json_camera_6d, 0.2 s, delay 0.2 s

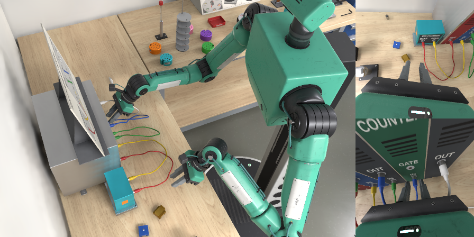R -295 -4 1570, -64 65 40, -40 -73 56, 25. L -11 222 1288, -64 55 53, -17 -78 60, 25. Base. Camera 1327, 4 -61 -79
{"right": {"position": [-0.295, -0.004, 1.570], "rotation": [-0.656, -0.198, -0.728, -0.395, -0.732, 0.555], "gripper": 0.025}, "left": {"position": [-0.011, 0.222, 1.288], "rotation": [-0.747, -0.296, -0.595, -0.172, -0.779, 0.603], "gripper": 0.025}, "base": [0.000, 0.000, 0.000]}

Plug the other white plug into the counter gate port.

{"right": {"position": [-0.259, -0.082, 1.533], "rotation": [-0.708, -0.346, -0.616, -0.145, -0.782, 0.607], "gripper": 0.025}, "left": {"position": [-0.011, 0.222, 1.288], "rotation": [-0.747, -0.296, -0.595, -0.172, -0.779, 0.603], "gripper": 0.025}, "base": [0.000, 0.000, 0.000]}
